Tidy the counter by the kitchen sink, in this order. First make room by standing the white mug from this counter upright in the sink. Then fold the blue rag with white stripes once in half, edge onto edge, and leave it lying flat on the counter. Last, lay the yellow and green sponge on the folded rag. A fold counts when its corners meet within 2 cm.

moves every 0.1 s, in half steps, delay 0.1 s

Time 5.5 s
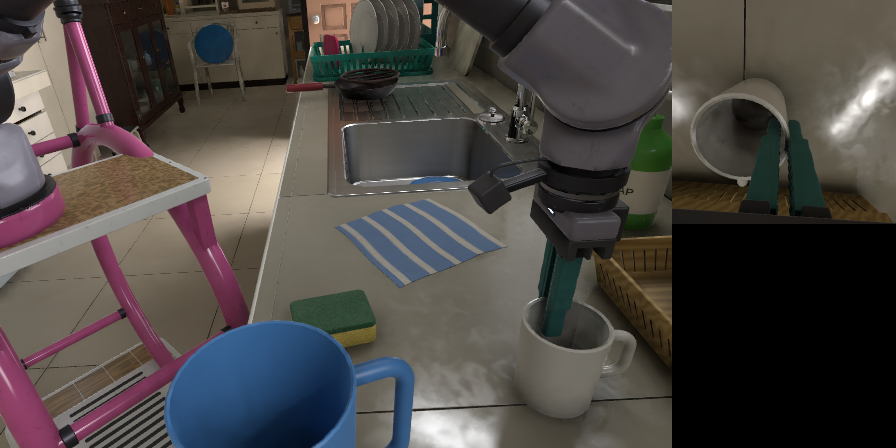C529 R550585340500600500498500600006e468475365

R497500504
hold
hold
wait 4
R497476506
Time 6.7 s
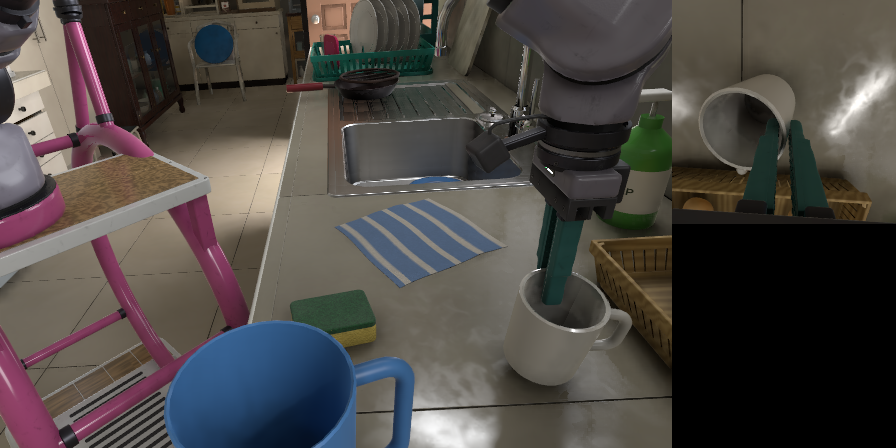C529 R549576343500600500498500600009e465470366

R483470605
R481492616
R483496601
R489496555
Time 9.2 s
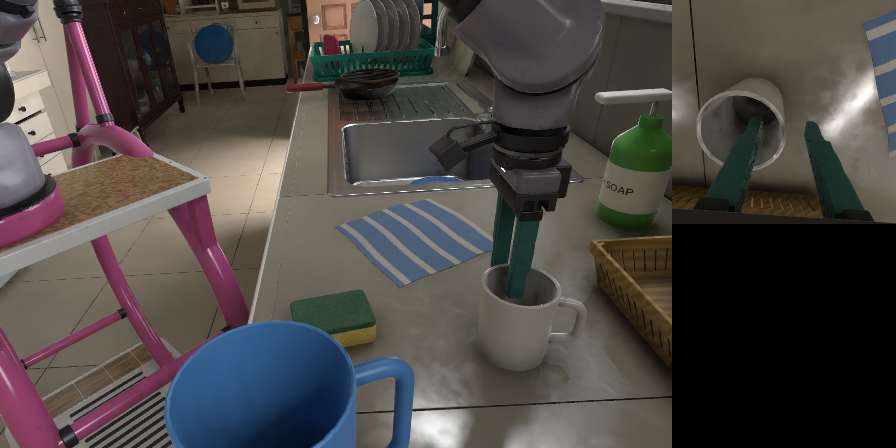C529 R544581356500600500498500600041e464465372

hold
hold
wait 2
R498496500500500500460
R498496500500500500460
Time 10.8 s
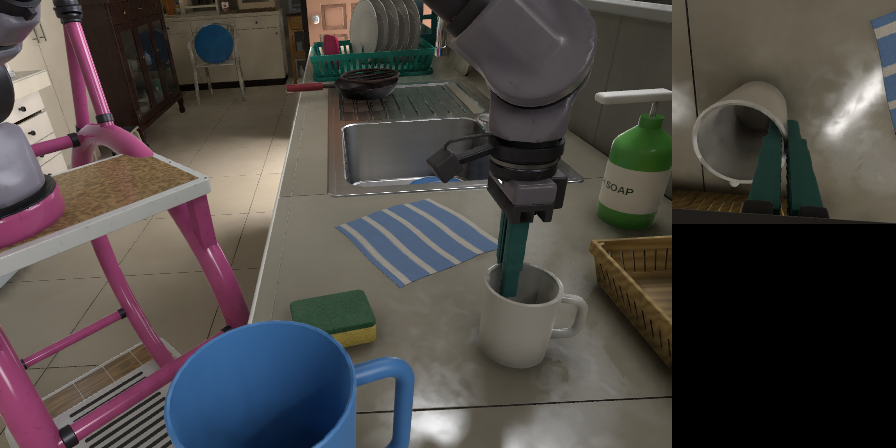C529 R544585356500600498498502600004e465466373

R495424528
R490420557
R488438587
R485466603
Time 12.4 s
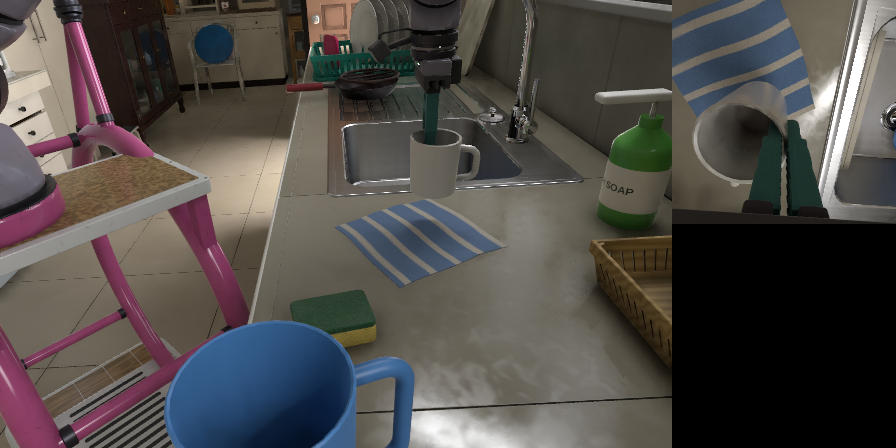C529 R533569432500600501498499600004e454453410

R483496613
R483496613
R483496613
R483494615
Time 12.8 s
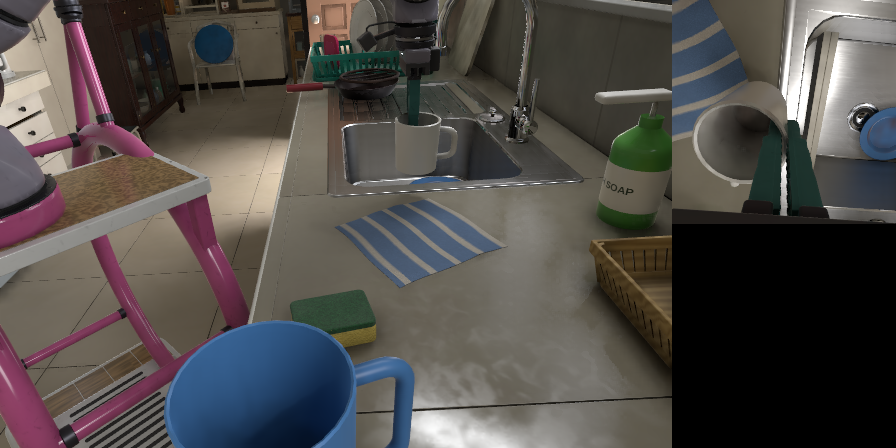C529 R530569455500600501498499600004e453456422

R483496615
R483498615502500500500
R483502613
R484510611
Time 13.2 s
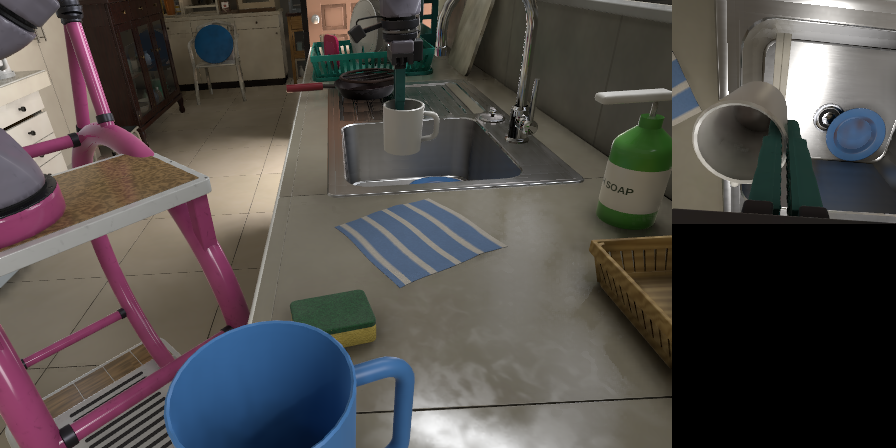C529 R527569479500600501498499600004e452461434

R484526607
R486542599
R486564585
R488582569
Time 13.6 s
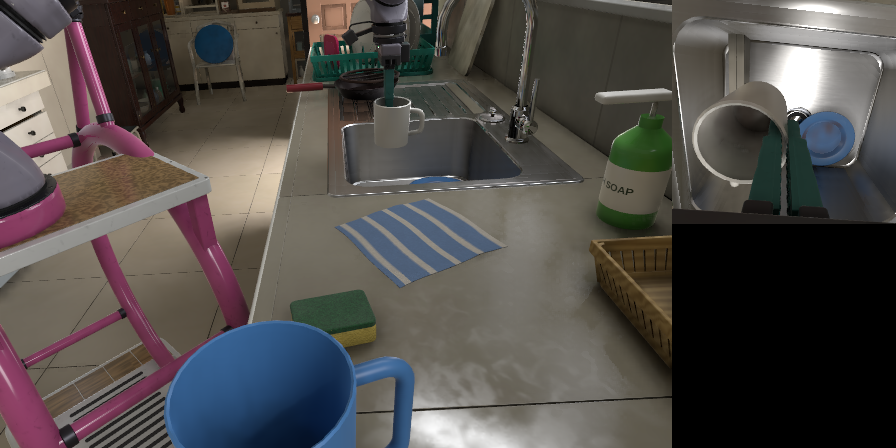C529 R524575502499600501498499600004e452473447

R492598547
R493604529
R496608513
R497608506
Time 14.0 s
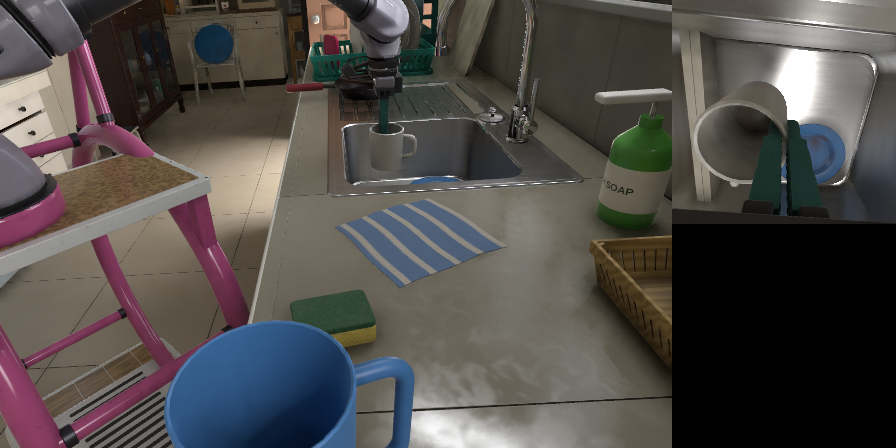C529 R522592512499600501498499600004e455489456

R498606500
R498600498
R498580498
R498554500
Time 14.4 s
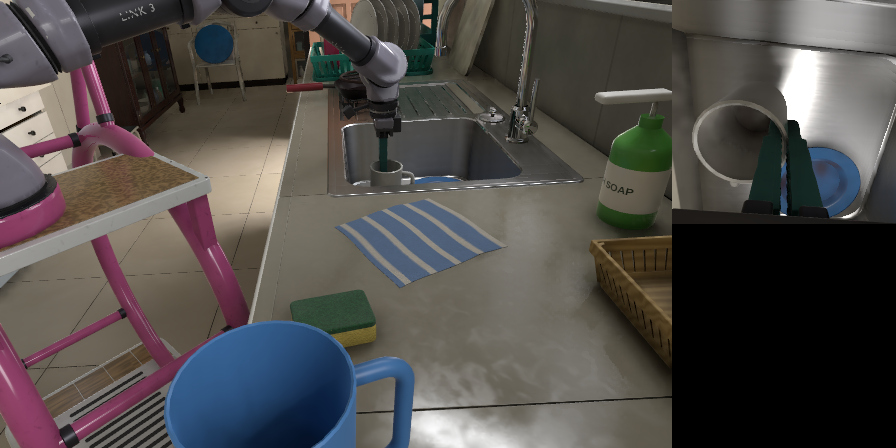C529 R522617514499600501498499600004e458504458

R498526500
hold
hold
hold
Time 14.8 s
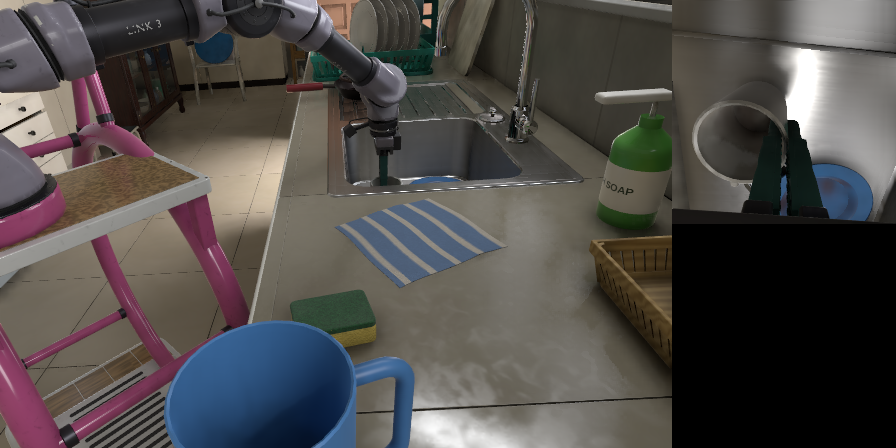C529 R522625514500600502498498600004e459510459

hold
R498496500498500500500
R498496498
R496496497
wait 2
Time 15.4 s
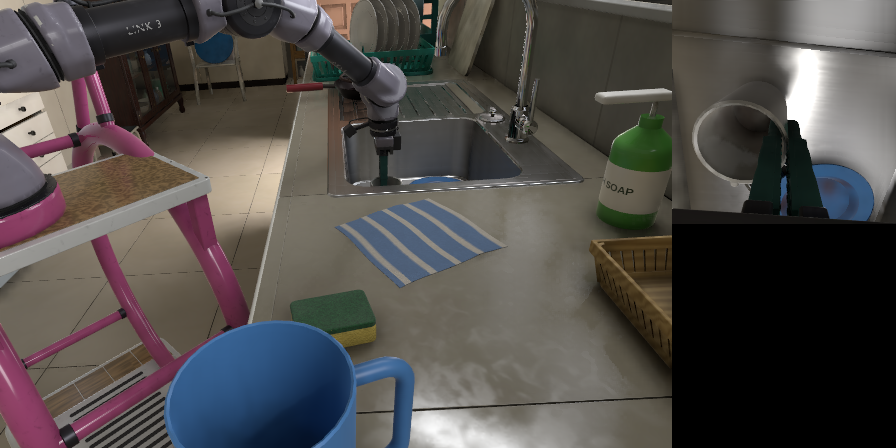C529 R522626513500600501498499600004e459510459

hold
R498498500
R498502500
R498506500
R498508500
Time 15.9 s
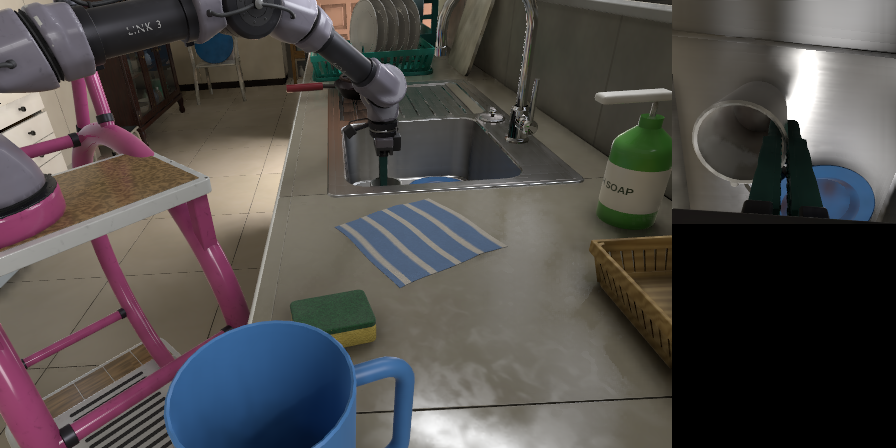C529 R522626513500600501498499600004e459511459

R498508500
R498496500
R498494498
hold
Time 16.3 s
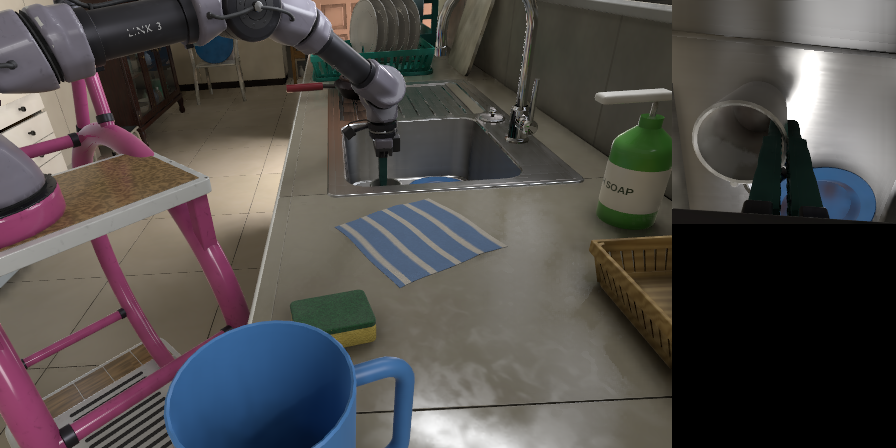C529 R522627514500600500498500600004e458512460

hold
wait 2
R498498500500500500538
hold
hold
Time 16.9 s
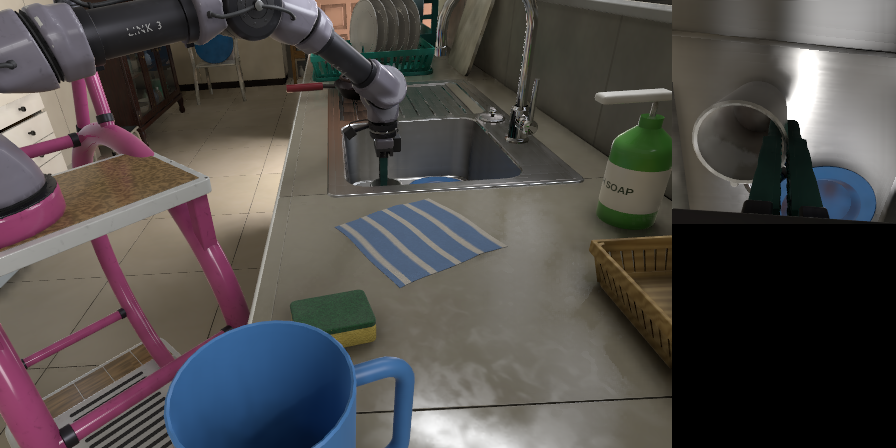C529 R522627513500600501498499600004e459511459

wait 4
R498496500
hold
hold
hold
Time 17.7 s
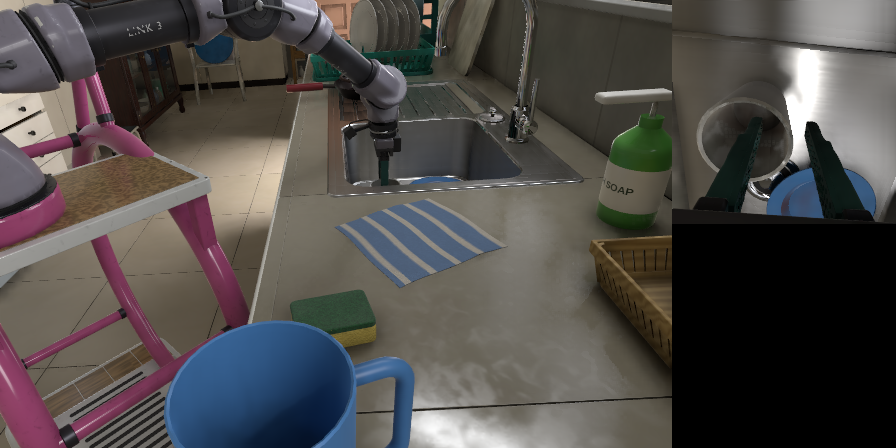C529 R522627513500600501498499600042e459511459

R498474500
R498446500
R498414498
R497398493
R494388485
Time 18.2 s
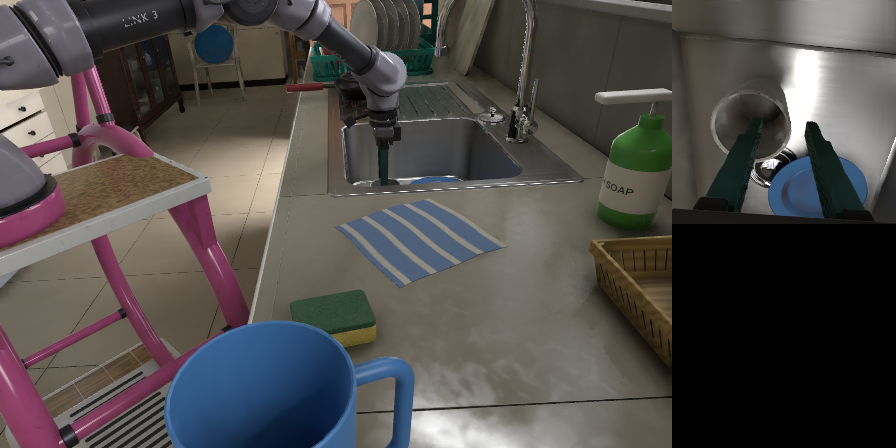C529 R522620513500600501498499600042e458504458

R490390472500498500500
R486396453500490500500
R482406436500482500500
R477428419500472500500
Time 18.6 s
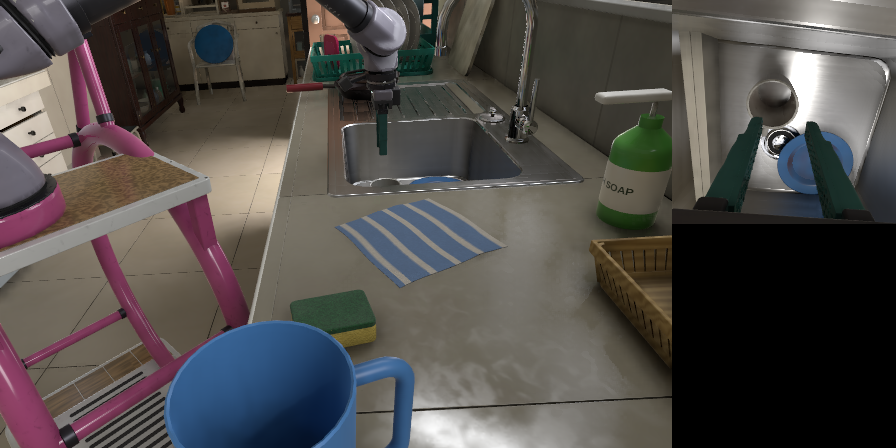C529 R521598509500600501497499600042e455484453

R473448408500464502500
R474466402498462502500
R473480404498462500500
R473492408500460500500
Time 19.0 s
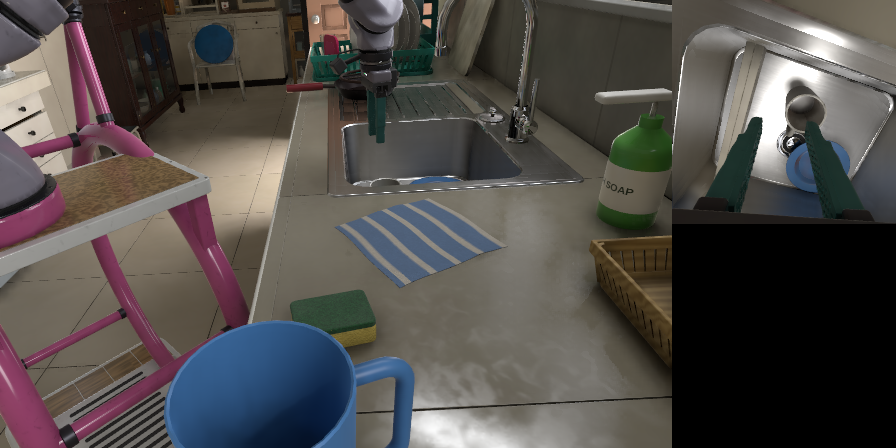C529 R516584489500600501473499596042e452465439

R475498409500460500500
R476500411498460500500
R476500415498460500500
R476502415500460500500
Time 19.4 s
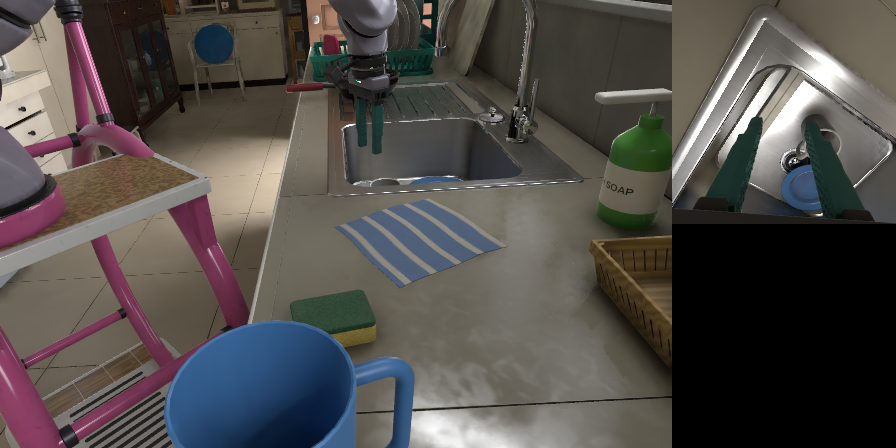C529 R511583470500600501446499584042e451456426

R476502413500462500500
R476502411500462500500
R477500409500460500500
R473502404498460500500
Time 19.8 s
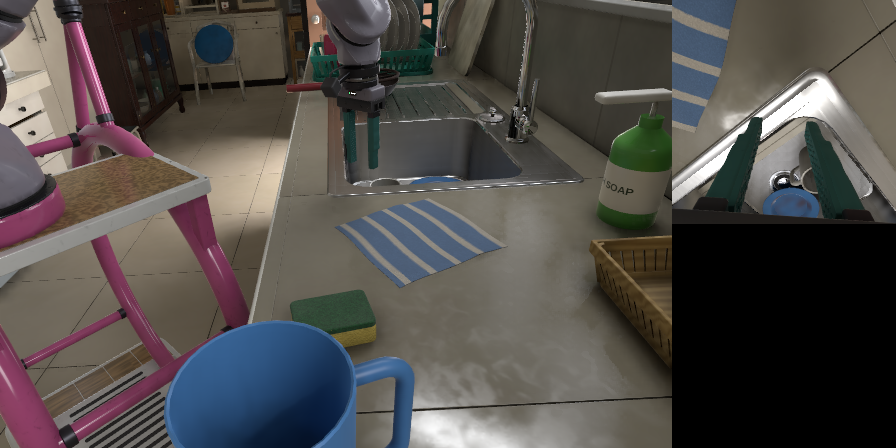C529 R507584455500600501427499568042e451450413

R472502402498462500500
R472502400500464500500
R474502400500468500500
R477500419500476500500
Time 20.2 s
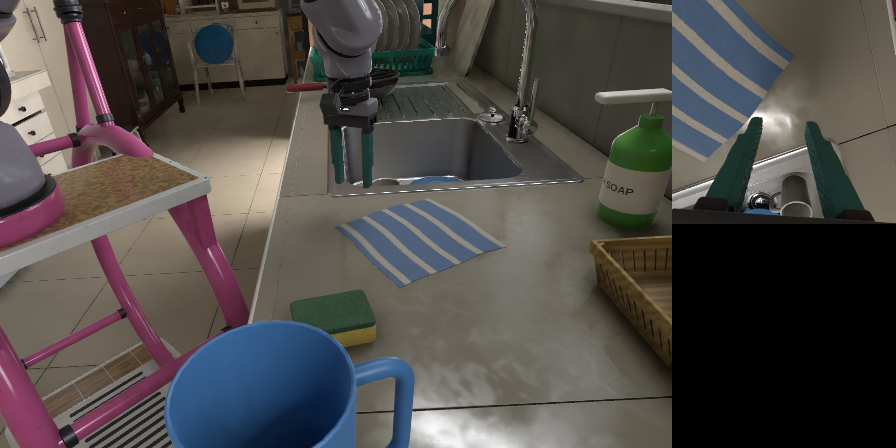C529 R502585432500600501409500542042e449446399

R483500444498484502500
R491500470498492502500
hold
hold
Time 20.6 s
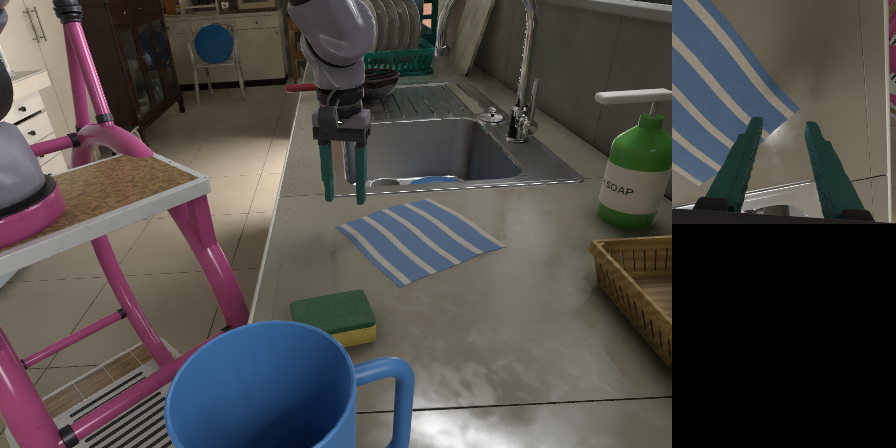C529 R499585419500600500405499530042e447444391

hold
hold
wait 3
R502524500500500498500
R506546501
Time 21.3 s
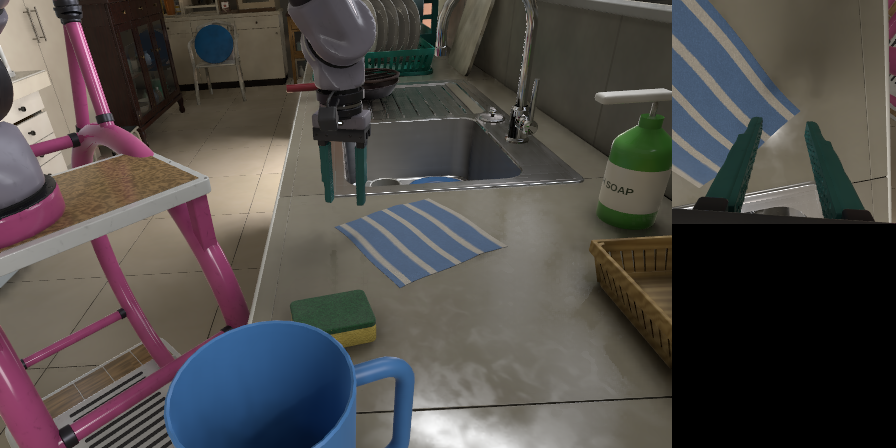C529 R498585419499600500405499530042e447444391

R506556499
R504548499
R502530498
hold
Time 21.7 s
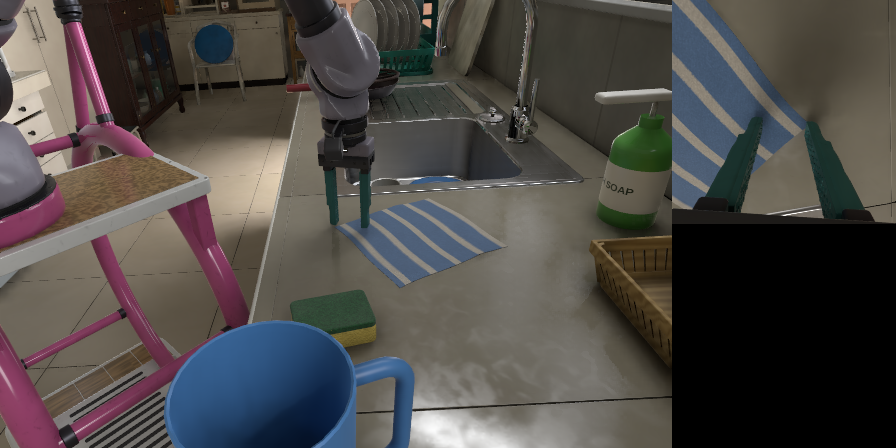C529 R500597418500600500405500530042e454450393

R500498502500498498500
hold
hold
hold
R498502500
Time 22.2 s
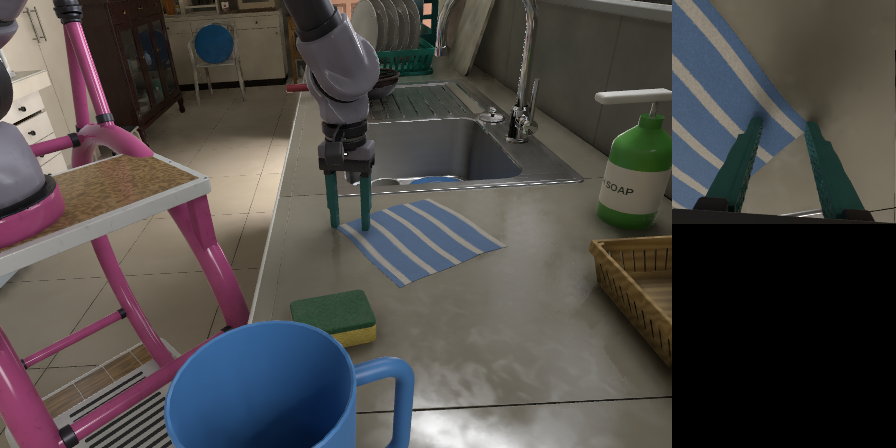C529 R500597418501600500404500530042e455451393

R498508500
R498510500
hold
R498506500
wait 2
R498504500500500500490
R498504500500500500490
R498504500500500500490
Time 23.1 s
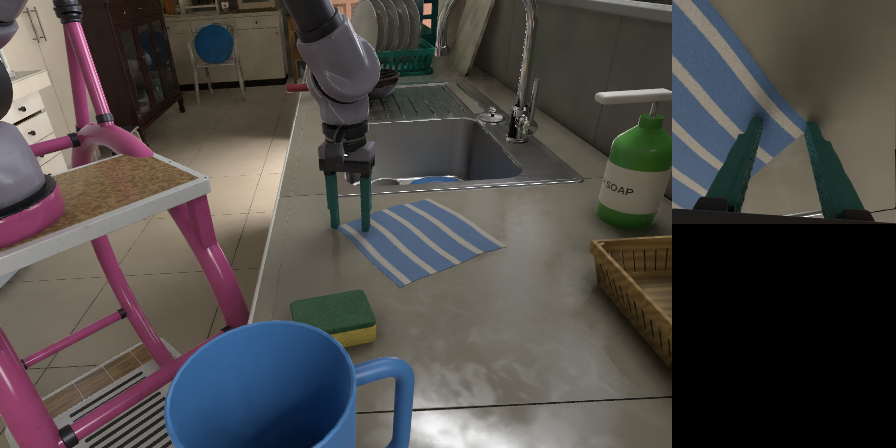C529 R500597418500600500404500530042e455451393

hold
R498504500500500500490
R498504502500500500490
R498504502500500500490
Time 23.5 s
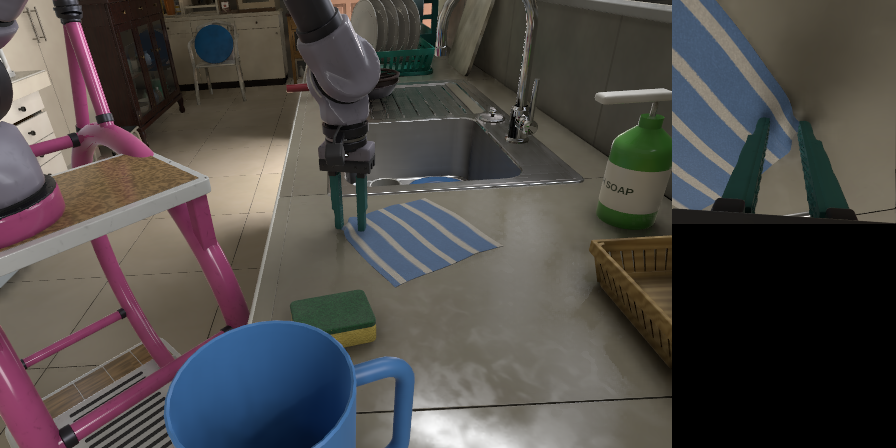C529 R500597418500600500404500530023e455451393

R498504502500500500490
R498504500500500500491
R498504500500500500494
hold
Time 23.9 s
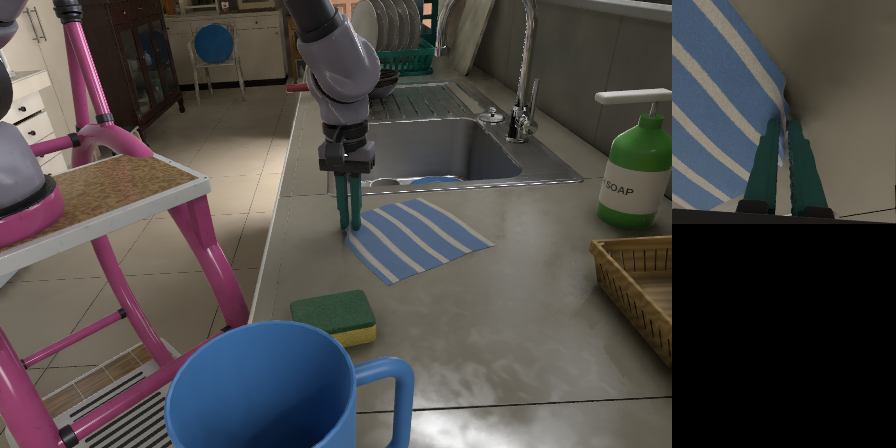C529 R500597418500600500404500530008e455451393

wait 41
R502490498501508496500
R509480495503516492500
R515468492504526488495
R522458488504532487500
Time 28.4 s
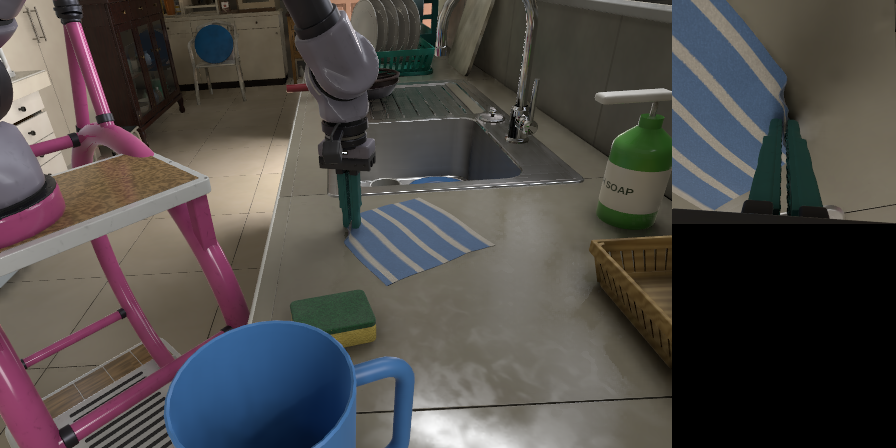C529 R501596418503600501406502535004e453450393

R526454490506536487500
R531456487508536487500
R533464487510536488500
R536472490510536489500
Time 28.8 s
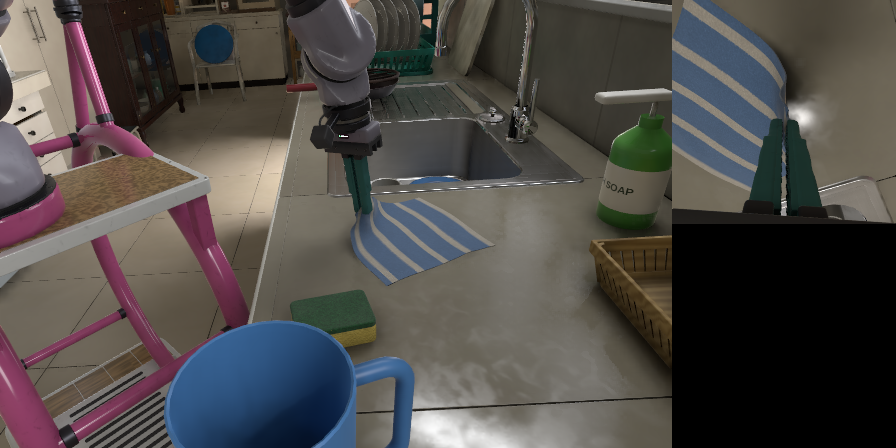C529 R507587416513599504418508557002e448444392

R542478493512538492500
R546480493513538492500
R543484487513536494500
R540486476513536496500
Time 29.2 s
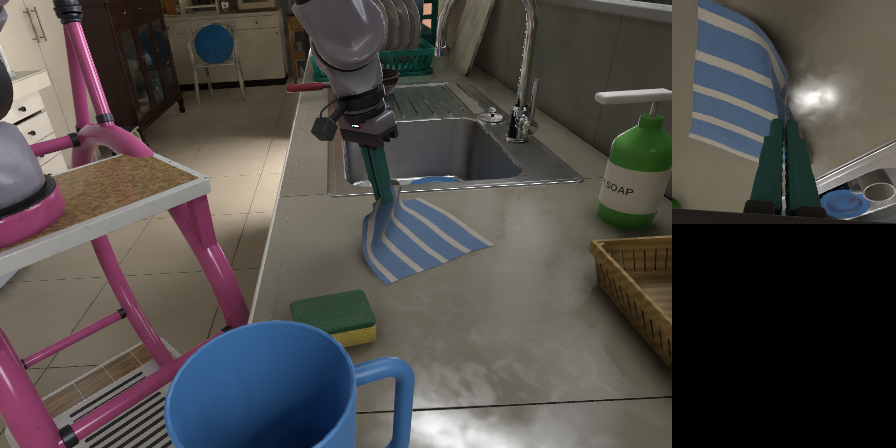C529 R515583414520598508437507577002e446443391

R540486454511538496500
R542484432509540495500
R539486421507540495500
R535490423505538497500
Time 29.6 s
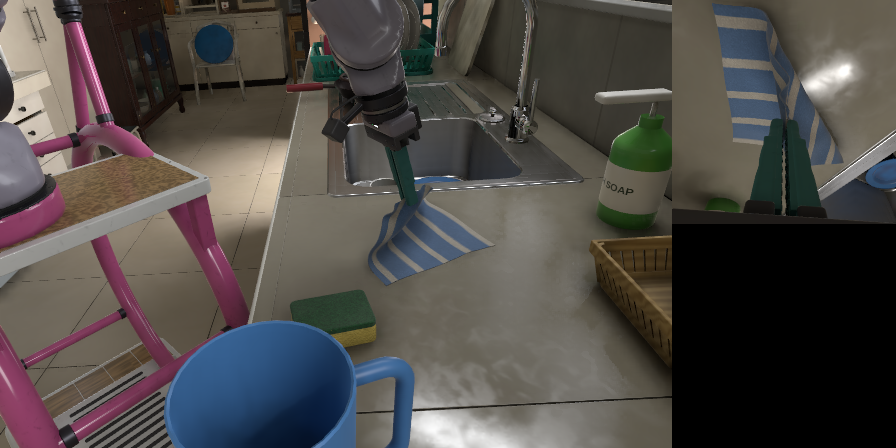C529 R524580405525596509460502591002e447444386

R516498450504538501500
R492506476505538505500
R468518495504536511500
R456526495501536516500
